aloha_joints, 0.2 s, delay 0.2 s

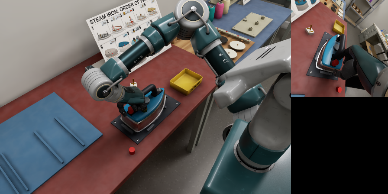R joints 123 19 -119 102 -60 107 1, 436 -86 107, -1 -1 -100, -36 -93 1, 25, tips 15 19 124, 15 74 125, 7 43 74, -10 40 66, -21 39 60. Torso joints 553. Base. Camera 113 308 707, 38 -57 -72, -83 -56 0
[2.153, 0.326, -2.078, 1.784, -1.049, 1.867, 0.016, 0.26, 0.015, 0.019, 0.124, 0.015, 0.074, 0.125, 0.007, 0.043, 0.074, -0.010, 0.040, 0.066, -0.021, 0.039, 0.060, 0.553, 0.000, 0.000, 0.000]

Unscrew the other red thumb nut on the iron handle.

[2.206, 0.329, -2.099, 1.887, -1.182, 1.801, -0.202, 0.27, 0.015, 0.019, 0.124, 0.016, 0.076, 0.125, 0.007, 0.043, 0.075, -0.010, 0.040, 0.066, -0.021, 0.039, 0.060, 0.553, 0.000, 0.000, 0.000]
